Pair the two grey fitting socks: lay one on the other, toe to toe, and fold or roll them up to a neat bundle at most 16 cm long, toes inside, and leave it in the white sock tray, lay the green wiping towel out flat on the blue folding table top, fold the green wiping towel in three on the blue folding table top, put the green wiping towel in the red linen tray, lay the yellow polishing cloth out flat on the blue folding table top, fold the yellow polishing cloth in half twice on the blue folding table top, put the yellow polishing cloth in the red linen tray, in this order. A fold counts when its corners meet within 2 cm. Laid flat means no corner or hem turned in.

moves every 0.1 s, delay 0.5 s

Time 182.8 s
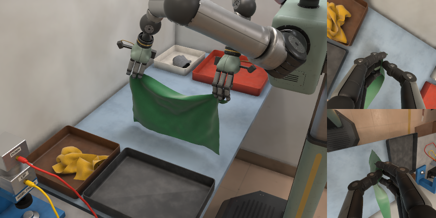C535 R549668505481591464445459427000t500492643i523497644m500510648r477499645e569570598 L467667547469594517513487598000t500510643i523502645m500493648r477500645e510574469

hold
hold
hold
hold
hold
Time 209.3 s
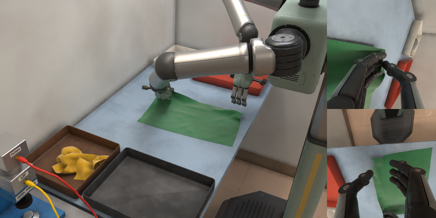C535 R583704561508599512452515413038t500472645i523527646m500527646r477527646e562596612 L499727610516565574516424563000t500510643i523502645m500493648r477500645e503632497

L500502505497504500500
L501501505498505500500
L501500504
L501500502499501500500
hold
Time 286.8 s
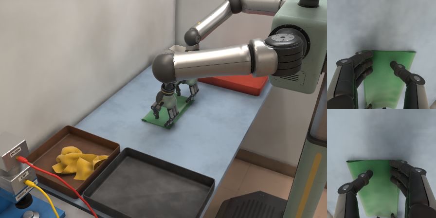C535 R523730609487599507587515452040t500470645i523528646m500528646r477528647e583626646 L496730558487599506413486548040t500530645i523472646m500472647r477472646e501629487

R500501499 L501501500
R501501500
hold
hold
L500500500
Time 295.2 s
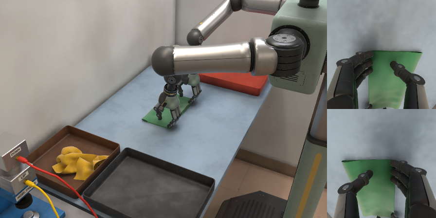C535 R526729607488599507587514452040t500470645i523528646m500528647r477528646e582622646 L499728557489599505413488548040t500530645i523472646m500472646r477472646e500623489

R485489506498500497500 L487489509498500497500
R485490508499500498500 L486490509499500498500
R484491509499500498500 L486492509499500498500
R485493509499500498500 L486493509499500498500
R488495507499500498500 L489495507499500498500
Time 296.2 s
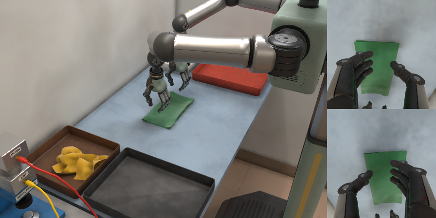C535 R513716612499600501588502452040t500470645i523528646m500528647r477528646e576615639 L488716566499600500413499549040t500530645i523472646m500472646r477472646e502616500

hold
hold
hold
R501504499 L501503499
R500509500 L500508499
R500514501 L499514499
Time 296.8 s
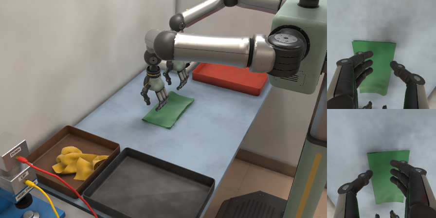C535 R511716613499600501588501452040t500470645i523528646m500528647r477528646e575615638 L486715566500600500413500549040t500530645i523472646m500472646r477472646e502616501

R499518501 L499518499
R499520500 L499519499500499500500
R499519500500500500500 L499517499
R500516500 L500514499
R501510500 L501509499
R502505500 L501504499
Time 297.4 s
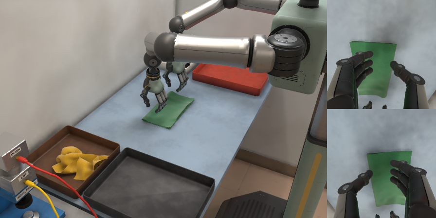C535 R511721613499600501588501452040t500470645i523528646m500528647r477528646e574619637 L486720566500600499413500549040t500530645i523472646m500472646r477472646e502619502

R501501500 L501501499
hold
hold
R501500499 L501500500
L501501500
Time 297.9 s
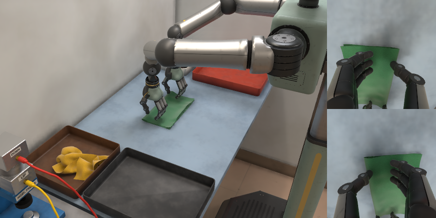C535 R510729613500600501588501452040t500470645i523528646m500528647r477528646e573624635 L485728566500600499412500548040t500530645i523472646m500472646r477472646e503623503

R501502500 L502503499
R500502500 L502505499
R500502500 L501504499
R501501499 L501502499
L502501499
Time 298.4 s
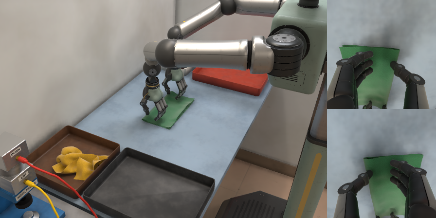C535 R510730613499600501588501452040t500470645i523528646m500528647r477528646e573624635 L485729566500600499412500548040t500530645i523472646m500472646r477472646e503624503

R501500499
hold
hold
hold
R502500500 L501500500
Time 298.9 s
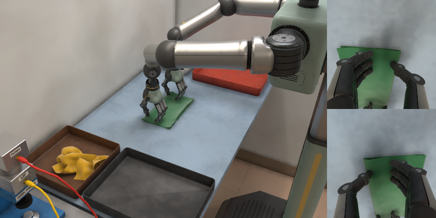C535 R510731613499600501588501452040t500470645i523528646m500528647r477528646e572625634 L485731566500600499412500548040t500530645i523472646m500472646r477472646e503625504

R502501500 L501502500
R501502500 L501503499
R501503499 L501502499
R501503499 L501502499
hold
R501502500
Rt500499501
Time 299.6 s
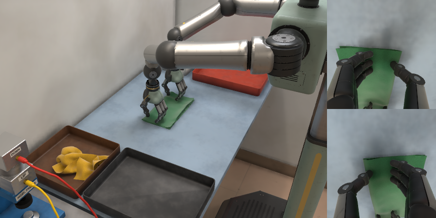C535 R510732614499600501588501452040t500471645i523528646m500528647r477528646e572625634 L485732566500600500412500548040t500530645i523472646m500472646r477472646e504626504

hold
Ri500499501m500499500
Rt500501501m500498500r500499500 Lt500499500i500501500m500501500r500501500
Rt500504500i500495500m500495500r500495500 L501502499t500496500i500504500m500505500r500504500
Rt500505500m500495500
Rt500505500i500494500m500495500 Lt500496500r500504500
R502502499t500505500i500495500m500495500r500495500 L502502499t500496500i500504500m500504500r500504500
Rt500505500i500495500m500495500 Lt500496500m500504500r500504500
Rt500505500i500495500m500495500r500496500 Lt500496500i500504500m500504500r500504500
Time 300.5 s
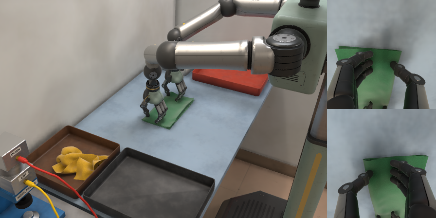C535 R510732614499600501588501452038t500472645i523528647m500528647r477527646e572626634 L485732566499600500412500548039t500529645i523472646m500472646r477473646e504626504

R502503500t500505500i500495500m500495500r500495500 Lt500496500i500504500m500505500r500504500
Ri500495500m500495500 Lt500496500r500504500
R502502500t500504500i500495500m500495500r500495500 Li500504500m500505500r500504500
Rt500505500i500495500m500494500r500495500 Lt500496500m500505500r500504500
Ri500494500m500494500r500495500 L501503499499500500500i500504500m500505500r500504500
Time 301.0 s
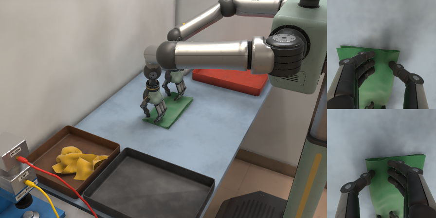C535 R510732613499600501588501452025t500477645i523522647m500520647r477520646e572626634 L485732566499600500412499548029t500525644i523478646m500478646r477479646e504626504

Rt500499500i500494499m500494499r500495500 Lt500497501i500504501m500505500r500504500
Rt500499500i500494499m500493499r500495500 L501502498t500497501m500506500r500505500
Ri500494499m500493499r500495500 Lt500496500i500504500
Ri500495500r500495500 Lt500496500i500505500m500507499r500505500
Ri500495500m500495500r500495500 Lt500495500i500506500m500507499r500505500
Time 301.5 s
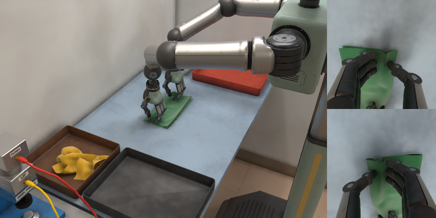C535 R510732613499600501588501452016t500481645i523517647m500515647r477514647e572626634 L485732566499600500412500548020t500521644i523482646m500483647r477484646e504626504

Ri500495500m500495500r500495500 Li500505500m500507499r500505500
R501502500i500494500m500495500r500494500 L501502499t500499501i500506500m500507500r500505500
Ri500494500m500494500r500494500 Lt500502500i500507499m500507499r500506499
Ri500494499r500494499 Li500507499m500508499r500506500
Ri500496499m500498499r500498499 Lt500501500i500507499m500509499r500506500
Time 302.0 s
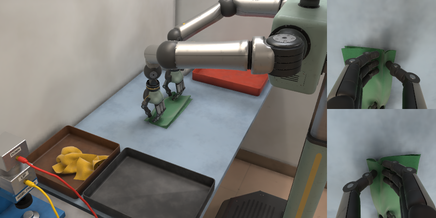C535 R510732613499600501588501452009t500481645i523511647m500507647r477509647e572626634 L485732566499600499412500548012t500518644i523487647m500488647r477490647e504626504

Rt500504499m500497498r500497498 Li500507499r500505500
Rt500508498i500496498m500496498r500496498 Lt500498500i500502499m500504498r500502499
Rt500509498m500495498 Lt500494498i500503498m500505497r500503498
Rt500508498 Lt500490497i500505497m500507496r500505497
hold
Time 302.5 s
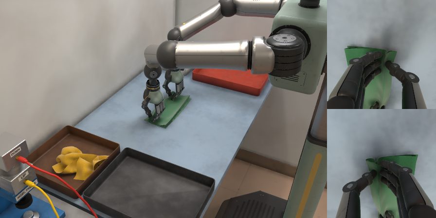C535 R510732613499600501588501452005t500480645i523505647m500503648r477503647e572626634 L485732566499600499412500548008t500519645i523493647m500493648r477495647e504626504

Rr500497499
Rt500508497i500496498m500493497r500496498 Lt500490497m500506498r500506498
Rt500513495i500493497m500491496r500494497 Lt500485494i500509496m500508496r500508496
Rt500514495r500494497 Lt500484494m500509496
R502502501
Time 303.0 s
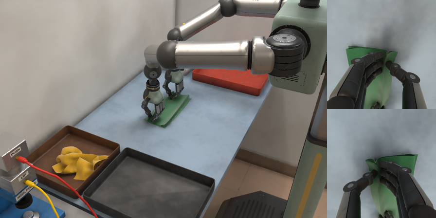C535 R510732613499600501588501452003t500482644i523503646m500503647r477501646e572626634 L485732566499600499412500548004t500518645i523495647m500497647r477498647e504626504

hold
Rm500490496r500495498
R502503500
L501502499
hold
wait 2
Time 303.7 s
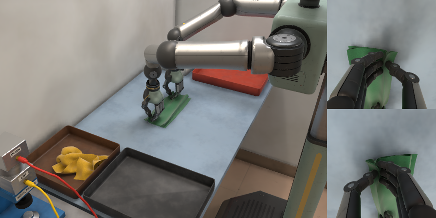C535 R510732613499600501588501452003t500483644i523501645m500503647r477499645e572626634 L485732566499600499412500548003t500518645i523496647m500497647r477499646e504626504

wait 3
R502502501
L501501498
R502501500
R502500500 L501500499
L501499499
R502500500i500495498 L501499499
R502499500r500495498 L501498499
hold
R501498500t500514494 L501497499
R501495500m500489495 L501495499
R501493500 L501494499
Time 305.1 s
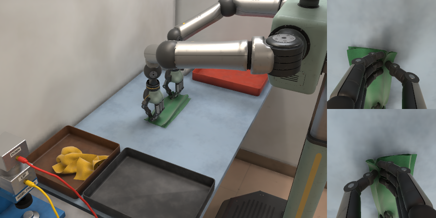C535 R510732613499600501588501452003t500483644i523501645m500503647r477499645e572625634 L485731566499600499412500548003t500517645i523499645m500497647r477499646e504625504

R501493500 L501494499
R501494500i500496498r500496498 L501493499
R502494500 L500493500
R502493500 L500493500
R502493500 L501493500
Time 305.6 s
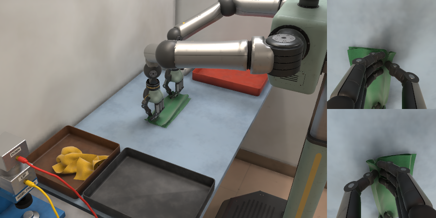C535 R510730613499600501588501452002t500484644i523499645m500503648r477497645e573624634 L485730566500600499412500548003t500517645i523499645m500496647r477500646e503624503

R502495500 L501495499
L501497499
hold
hold
hold
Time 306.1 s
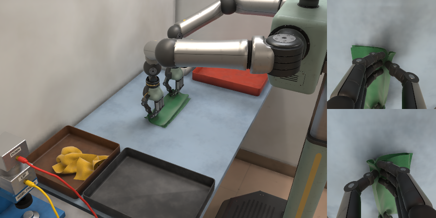C535 R510727613499600501588501452002t500484644i523499645m500503648r477496645e573623635 L485727566499600499412500548003t500517645i523499645m500496647r477500646e503623503

hold
R502497499 L502497499
R503494498 L504494498
R504491498 L505491497
R505489497 L505489497
R505488496 L505488497
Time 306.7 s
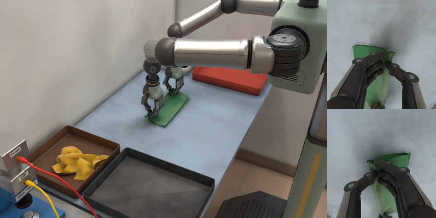C535 R510727613499600501588501452002t500484644i523499645m500503648r477496645e573622635 L485726566500600499412500548003t500517645i523499645m500496647r477500646e503622503

R505488497 L505488497
R506488497 L506489497
R506488497 L506490497
R505490497 L505491497
R504493497 L503493498
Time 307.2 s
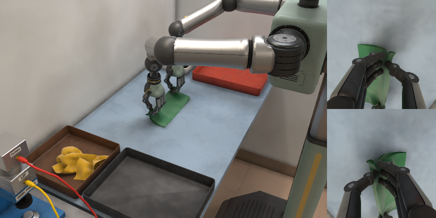C535 R512722612499600501588501452002t500484644i523499645m500503648r477496645e574620637 L487721565499600499412500548003t500517645i523499645m500496647r477500646e502620500

L502496499
hold
R501499500
hold
R501498499 L501498499
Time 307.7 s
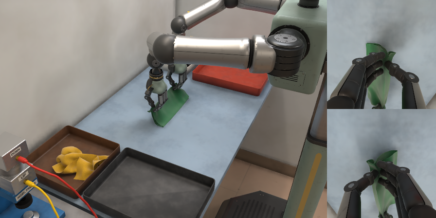C535 R514717611499600501588501452002t500484644i523499645m500503648r477496644e576617639 L489717564499600499412500548003t500517645i523499645m500496647r477500646e501617498

R502493499e498494498 L502494499501501500500e499494500
R503487497500501500500 L502488498
R505480495500502500500e499481499 L502482496500501500500e500483498
R506476492500502500500e499475497 L502477494500502500500
R506474490500504500500e499476497 L502476493500504500500e500478495
R507476487500506500500 L501477491500506499500e501476495
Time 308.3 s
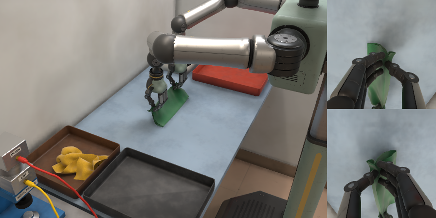C535 R514717611500600501588501452002t500484644i523499645m500503648r477496644e576616639 L489716564500600499412500548003t500517645i523499645m500496647r477500645e501616497

R506478484500507500500e498483495 L499480490500507500500
R507482481500508499500e497482492 L497483489500508500500
R507484478500508500500 L496484487500508500500
R508487476500508500500 L495486485500508500500
R508487477499508500500e495489490 L495487485500508500500
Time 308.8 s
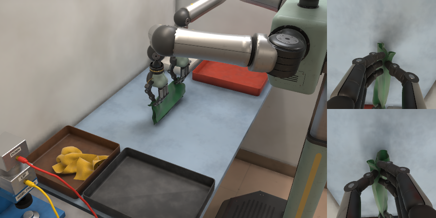C535 R516705607499600501585501447002t500484644i523499645m500503648r477496644e576604639 L490706561500600500415500553003t500517645i523499645m500496647r477500645e501604494

R508488477499508500500e495484488 L496488485500508500500
R508489476500508500500 L496489484500508500500
R508491474500508499500 L495490484500508500500
R507492472500508499500 L496492485499509500500
R507493472500508500500e492493484 L496493486499509500500
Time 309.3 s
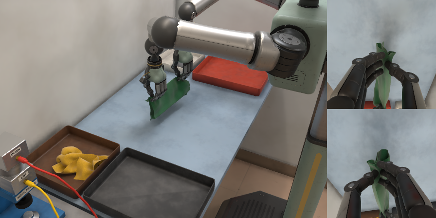C535 R519696596499600501576501435002t500484644i523499645m500504648r477495644e575597636 L487697554500600500424499565003t500517645i523499645m500496647r477500645e501599486

R507494473500509500500e493488482 L497494486500508500500
R507493473500509500500 L497494485500508500500e502494489
R507494473499508500500 L497494485500508500500
R506496474499508500500 L497495485500508500500
R505498474500508500500 L498496486500508500500
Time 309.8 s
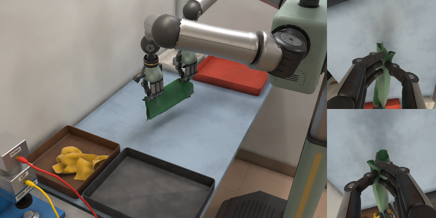C535 R523692581500600501566501424002t500484644i523499645m500504648r477495644e571593629 L484692546500600500435500576002t500516645i523499645m500496647r477500645e501595479

R505498474500508500500e491496480 L499497486500508500500
R504498479500506500500e494491482 L499498488500507500500
R504498486500504500500 L499498491500505501500
R503499493 L500499496
Re500498497
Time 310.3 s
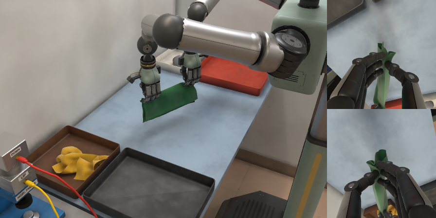C535 R526689565500600501551500414001t500485644i523498645m500504648r477494644e567591620 L481690537500600500449500586002t500516645i523500645m500496647r477500645e502593471

hold
hold
hold
hold
hold
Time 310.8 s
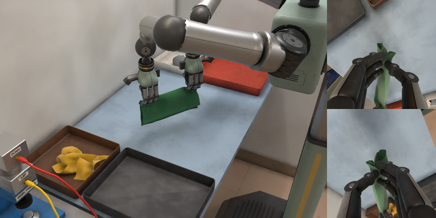C535 R527689558501600501545500411001t500485644i523498645m500504648r477494644e565589614 L480690533499600501455499589002t500516644i523500645m500496647r477500645e503592468

hold
hold
hold
hold
hold
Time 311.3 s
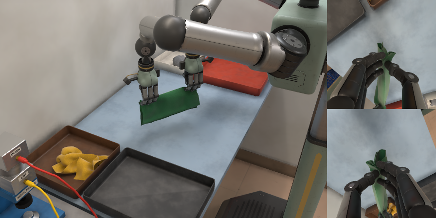C535 R526689558500600501546500411001t500485644i523498645m500504648r477494644e565588614 L480690533499600501455499589002t500516644i523500645m500496647r477500645e503592468

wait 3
B500500498
B500499491
B501498481
R502499502500501501500 B501497471
B501497462
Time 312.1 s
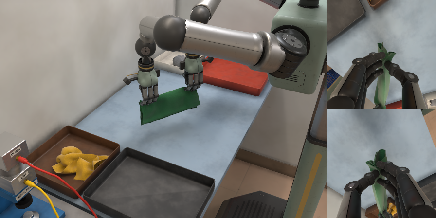C535 R526689558500600501546500411001t500485644i523498645m500504648r477494644e565588614 L480690533499600501455499589002t500516644i523500645m500496647r477500645e503592468

B502496452
B502495445
B502494439
B502493432
B503493427
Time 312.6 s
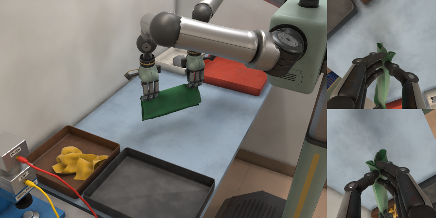C535 R530689568500600501537501407001t500485644i523498645m500504648r477494644e574588621 L481690547500600501463499593002t500516644i523500645m500496647r477500645e499592480

B503493423
B503493422
B502492420
B502492419
B503492422
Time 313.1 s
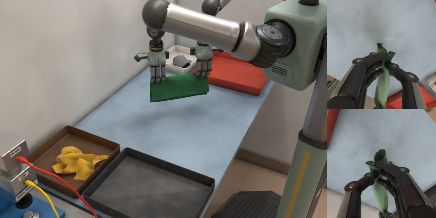C535 R544689594500600501514501401001t500486644i523498644m500504648r477494644e599588635 L492690585500600501486499599002t500516644i523500645m500496647r477500645e493592516

B503493425
B502493429
B502494433
B502495440
B502495447
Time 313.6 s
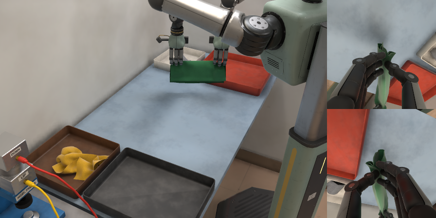C535 R571689621500600501484501401001t500486643i523497644m500504648r477494644e635588643 L518690628500600501516499599002t500516644i523500645m500496647r477500645e499592561

Ri500498499 B502495455
B501496463
L501499499 B501498474
B501499484
Rt500510496 B500500493
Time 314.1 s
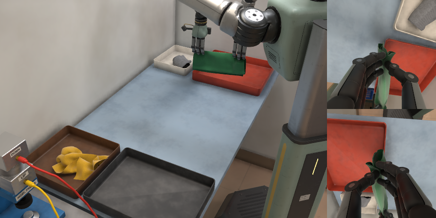C535 R597689635500600501460501408000t500486643i523497644m500504648r477494644e664588642 L547690655500600501540499592002t500516644i523500645m500496648r477500645e512592595

hold
hold
hold
hold
hold
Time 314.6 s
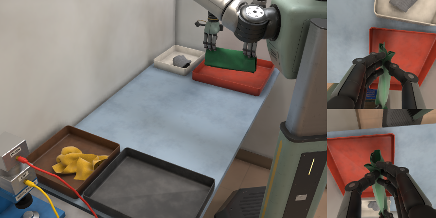C535 R607689639500600501452501412000t500487643i523496644m500504648r477494644e675588639 L560690663500600501548499588002t500515644i523500645m500496648r477500645e519592606

hold
hold
hold
hold
hold
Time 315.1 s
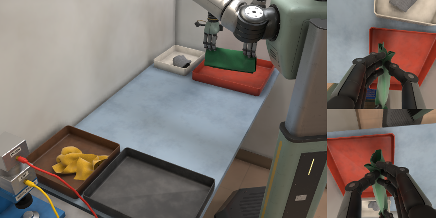C535 R607689639500600501452501412000t500487643i523496644m500504648r477494644e675588639 L560690663500600501548499588002t500515644i523500645m500496648r477500645e519592606

hold
hold
hold
hold
R500501497 L500501498
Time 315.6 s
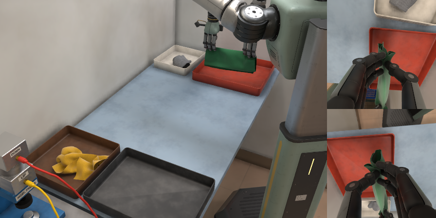C535 R607689639500600501452501412000t500487643i523496644m500504648r477494644e675588639 L559690663500600501548499588002t500515644i523500645m500496648r477500645e519592606

R500504496 L500503496
R499507494 L500505495
R498509492 L499507494
R498510492 L499508494
R498510492 L500509494
R499509493 L500509494
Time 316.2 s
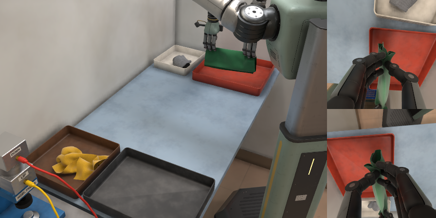C535 R606690638500600501452501412000t500487643i523496644m500504648r477494644e674589639 L559690662500600501548499588002t500515644i523500645m500496648r477500645e519593606

R500509493 L500508495
R499510493 L500508496500500501500
R499511494 L500509496
R500511496 L500510496
R500511497 L499510497
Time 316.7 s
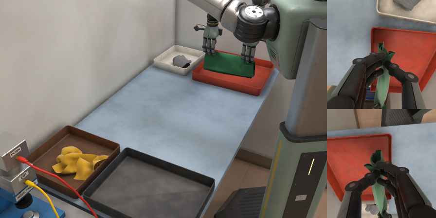C535 R605695635501600501452501412000t500487643i523496644m500504648r477494644e672593640 L558695660500600501548499588002t500515644i523500645m500496648r477500645e517595605

R500511497 L499510498
R500511498 L500510498
R500511498 L501511497
R501512498 L501511498
R502512500 L502511500
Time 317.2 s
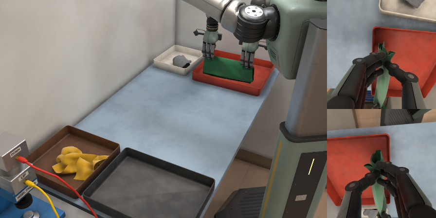C535 R604702632501600500452501412000t500487643i523496644m500504648r477494644e669597640 L558701658499600500548500588002t500515644i523500645m500496648r477500645e517598606

R503511502 L503511501
R503510503 L504511503
R504509505 L504510505
R505509506 L505509506
R505509506 L505508507
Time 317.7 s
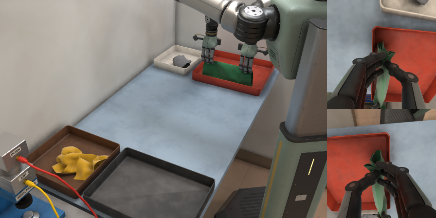C535 R604708632501600501452501412000t500487643i523496644m500504648r477494644e668602641 L557708658499600501548500588002t500515644i523500645m500496648r477500645e517602607

R505508506e501503501 L504508507r500506498
R505507507 L504507507
R505507507 L505506507
R505508506 L506507507m500511495
R505507507 L506507508
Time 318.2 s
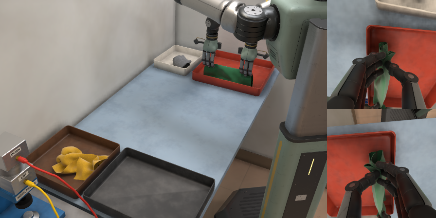C535 R605715636501600500453501412000t500487643i523496644m500504648r477494644e669605641 L559714661499600500548500588002t500515644i523500645m500496648r477500645e520605610

R506507508 L505507507
R506507508 L505507506
R505507507 L505507506
R505507507 L505507507
R506508508 L506507507
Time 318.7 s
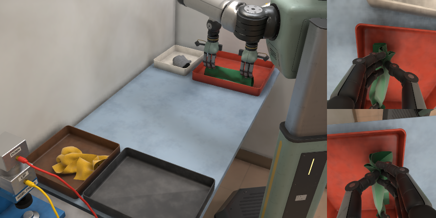C535 R607718639501600501452501412000t500487643i523496644m500504648r477494644e670607642 L562718665499600500548500588002t500516644i523500645m500496648r477501646e524608614

R506508508 L505507507
R506507507 L505507507
R505507508 L505507506
R505508508 L505508506
R505508507 L504508506
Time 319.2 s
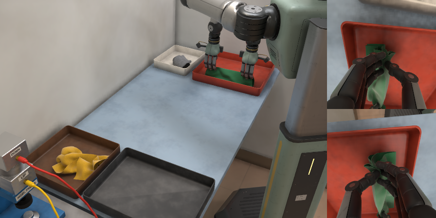C535 R610723644501600501452501412000t500487643i523496644m500504648r477494643e672610643 L564723669499600500548500588002t500516644i523500645m500496648r477501646e529611617

R504509505 L504508506
R503508504 L503507504
R503505502t500510496 L502504502
R503503501 L501501500
Ri500498499 L501500500
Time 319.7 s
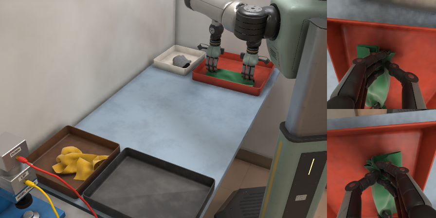C535 R612728649501600500452501412000t500487643i523496644m500504648r477494643e673613643 L566727674499600500548500588002t500516644i523500645m500496648r477501646e534615620

hold
Rr500499500
hold
R502501499
R503499500 L501498500
